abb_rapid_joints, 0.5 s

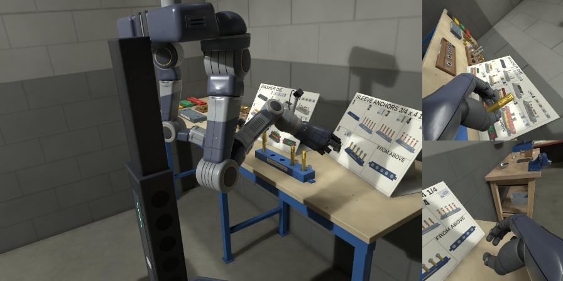R joints -33 -14 14 119 133 76 -56, 438 -261 188, 74 4 -67, 5 -100 0, 21, tips 15 30 124, 24 66 125, 7 66 124, -10 40 66, -21 39 59. L joints -42 -1 -16 75 90 93 16, 432 87 161, 100 -3 1, -3 -100 0, 9, tips 15 -35 124, 23 -60 125, 6 -59 125, -10 -43 56, -22 -42 51. Torso joints 745. Base. Camera -346 -904 595, 43 83 -35, 87 -49 -8
T_ROB_R: MoveAbsJ [-32.5,-14.1,13.7,118.8,133.0,76.1,-56.3], vmax, fine, tool0;
T_ROB_R: g_MoveTo 20.5;
T_ROB_R: Set_thumb [15.4,30.2,123.6];
T_ROB_R: Set_index [23.5,65.7,125.4];
T_ROB_R: Set_middle [6.6,65.7,124.5];
T_ROB_R: Set_ring [-9.6,39.9,65.5];
T_ROB_R: Set_little [-20.8,38.9,58.6];
T_ROB_L: MoveAbsJ [-41.7,-1.0,-16.3,75.3,90.0,93.4,16.3], vmax, fine, tool0;
T_ROB_L: g_MoveTo 9.4;
T_ROB_L: Set_thumb [15.0,-35.2,124.0];
T_ROB_L: Set_index [23.1,-59.8,124.8];
T_ROB_L: Set_middle [6.2,-59.5,124.8];
T_ROB_L: Set_ring [-10.1,-42.7,55.8];
T_ROB_L: Set_little [-22.0,-41.8,51.0];
Set_torso [744.5];
Set_base [0.0,0.0,0.0];

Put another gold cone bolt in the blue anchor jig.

T_ROB_R: MoveAbsJ [-32.6,-14.2,13.5,118.8,132.7,76.2,-56.0], vmax, fine, tool0;
T_ROB_R: g_MoveTo 24.9;
T_ROB_R: Set_thumb [15.3,27.1,124.2];
T_ROB_R: Set_index [23.8,66.3,125.9];
T_ROB_R: Set_middle [6.5,66.8,124.7];
T_ROB_R: Set_ring [-9.7,40.0,66.4];
T_ROB_R: Set_little [-20.5,39.0,59.2];
T_ROB_L: MoveAbsJ [-44.1,8.6,-18.0,54.6,91.0,97.2,30.5], vmax, fine, tool0;
T_ROB_L: g_MoveTo 0.0;
T_ROB_L: Set_thumb [17.1,-48.3,119.9];
T_ROB_L: Set_index [22.2,-53.5,122.7];
T_ROB_L: Set_middle [5.8,-53.0,122.0];
T_ROB_L: Set_ring [-10.6,-42.1,56.2];
T_ROB_L: Set_little [-21.6,-41.9,51.1];
Set_base [-0.1,0.1,0.0];
